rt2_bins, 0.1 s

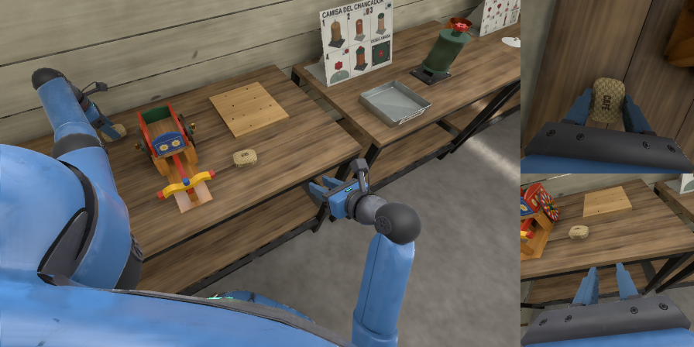R 462 -4 105, 53 63 -57, 77 -64 0, 33. L 475 742 31, 22 -14 -97, -52 -85 0, 54. Base. Head 21 55. Camera 97 26 632, 53 21 -82, 36 -93 0

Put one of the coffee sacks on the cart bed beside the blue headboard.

0 128 128 128 128 128 128 165 128 128 130 128 128 128 134 128 128 128 128 128
